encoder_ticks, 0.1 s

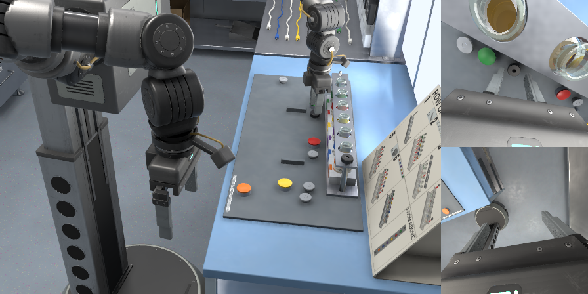R joints -18 125 19 117 -71 27 133, 394 -487 319, 0 0 -100, 0 -100 0, 110. L joints 91 43 -116 93 -64 -1 -17, 525 356 52, 0 0 -100, 40 -92 0, 43. Torso joints 812. Base. Camera 651 -1112 915, -23 78 -58, 96 28 0
1840,3465,2260,3384,1240,2356,3565,110,3083,2536,724,3106,1319,2039,1856,43,812,0,0,2048

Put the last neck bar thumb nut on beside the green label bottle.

1839,3465,2260,3384,1241,2357,3564,110,3075,2534,723,3101,1325,2035,1854,43,812,0,0,2048
